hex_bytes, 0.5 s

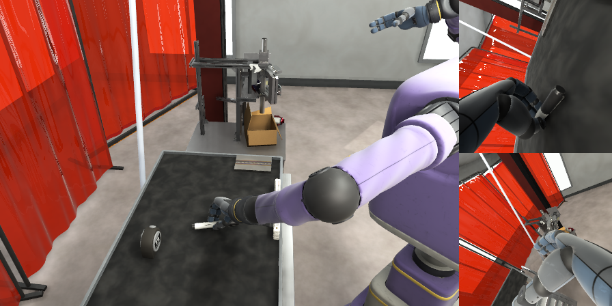R 458 268 1091, -90 31 -32, -22 32 92, 83, tips 17 -11 104, 26 92 107, 7 92 107. L -55 722 743, -55 83 1, 31 22 -93, 9, tips 16 -26 105, 26 -50 107, 7 -50 107. Camera 741, -1 55 84, 100 2 0

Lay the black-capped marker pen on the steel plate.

8017FD80380080080000080080080080080080080080080085363060481E80983AFFF800800800800800800800800800
